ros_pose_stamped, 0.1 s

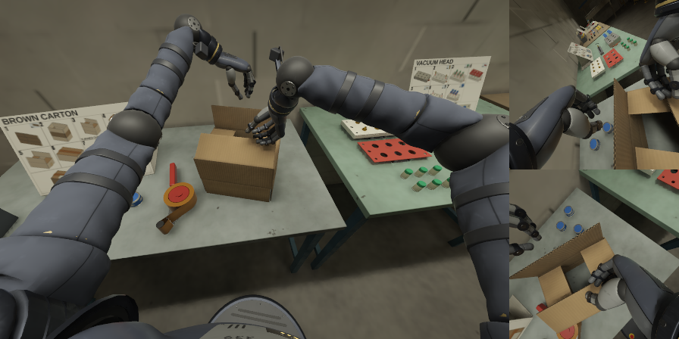R 573 88 1048, 3 76 -64, 56 -55 -63, 16, tips 15 31 124, 21 62 125, 4 62 125, -14 68 123, -27 65 109. L 711 141 1099, 6 -16 -98, -39 90 -17, 10, tips 15 -34 125, 21 -59 125, 4 -59 125, -12 -60 122, -27 -62 110. Base. Head 9 47. Camera 128 12 1358, 67 11 -73, 16 -99 0
right_pose: {position: {x: 0.5726, y: 0.0879, z: 1.0482}, orientation: {x: -0.869, y: -0.258, z: -0.134, w: 0.400}}
right_gripper: {position: 0.0164}
right_thumb: {thumb_x: 0.0145, thumb_y: 0.0310, thumb_z: 0.1244}
right_index: {index_x: 0.0210, index_y: 0.0624, index_z: 0.1255}
right_middle: {middle_x: 0.0040, middle_y: 0.0623, middle_z: 0.1252}
right_ring: {ring_x: -0.0140, ring_y: 0.0682, ring_z: 0.1232}
right_little: {little_x: -0.0275, little_y: 0.0650, little_z: 0.1092}
left_pose: {position: {x: 0.7105, y: 0.1413, z: 1.0988}, orientation: {x: -0.202, y: 0.975, z: -0.086, w: 0.015}}
left_gripper: {position: 0.0102}
left_thumb: {thumb_x: 0.0147, thumb_y: -0.0339, thumb_z: 0.1248}
left_index: {index_x: 0.0210, index_y: -0.0589, index_z: 0.1251}
left_middle: {middle_x: 0.0039, middle_y: -0.0593, middle_z: 0.1254}
left_ring: {ring_x: -0.0124, ring_y: -0.0602, ring_z: 0.1218}
left_little: {little_x: -0.0271, little_y: -0.0624, little_z: 0.1095}
base: {forward: 0.0000, left: 0.0000, turn_left: 0.000}
head: {pan: 0.158, tilt: 0.820}

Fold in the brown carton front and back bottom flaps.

right_pose: {position: {x: 0.5523, y: 0.0901, z: 1.0720}, orientation: {x: -0.869, y: -0.258, z: -0.133, w: 0.402}}
right_gripper: {position: 0.0168}
right_thumb: {thumb_x: 0.0147, thumb_y: 0.0306, thumb_z: 0.1246}
right_middle: {middle_x: 0.0039, middle_y: 0.0622, middle_z: 0.1252}
right_ring: {ring_x: -0.0135, ring_y: 0.0672, ring_z: 0.1223}
right_little: {little_x: -0.0275, little_y: 0.0652, little_z: 0.1093}
left_pose: {position: {x: 0.7094, y: 0.1426, z: 1.0723}, orientation: {x: -0.202, y: 0.975, z: -0.087, w: 0.016}}
left_gripper: {position: 0.0101}
left_thumb: {thumb_x: 0.0149, thumb_y: -0.0339, thumb_z: 0.1249}
left_index: {index_x: 0.0209, index_y: -0.0589, index_z: 0.1254}
left_middle: {middle_x: 0.0039, middle_y: -0.0590, middle_z: 0.1257}
left_ring: {ring_x: -0.0124, ring_y: -0.0602, ring_z: 0.1219}
left_little: {little_x: -0.0271, little_y: -0.0623, little_z: 0.1095}
